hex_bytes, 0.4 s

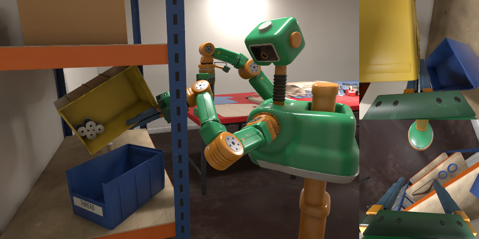R 109 192 999, 0 100 0, -51 0 -86, 80. L -147 178 693, -93 37 -6, 34 89 31, 3. Camera 390, -1 24 97, 100 3 0

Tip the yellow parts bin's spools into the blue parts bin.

7FA8008018008008000007A882088E9917495A7FFF
